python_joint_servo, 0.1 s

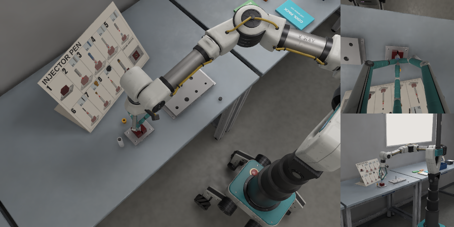R joints 93 -14 -101 70 95 -75 23, 547 276 97, 4 7 -100, 50 86 8, 6, tips 0 -7 199, 9 5 199, -10 6 199. Torso joints 399. Base. Camera 160 532 1208, 27 -30 -92, -75 -67 0
arm.servo_j([1.628, -0.241, -1.770, 1.219, 1.650, -1.317, 0.406])
arm.gripper.move(0.006)
arm.move_thumb(0.000, -0.007, 0.199)
arm.move_index(0.009, 0.005, 0.199)
arm.move_middle(-0.010, 0.006, 0.199)
torso.move(0.399)
base.move(0.000, 0.000, 0.000)

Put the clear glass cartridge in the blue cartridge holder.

arm.servo_j([1.615, -0.240, -1.780, 1.221, 1.637, -1.304, 0.410])
arm.gripper.move(0.000)
arm.move_thumb(0.000, 0.001, 0.196)
arm.move_index(-0.007, 0.000, 0.194)
arm.move_middle(0.006, -0.001, 0.192)
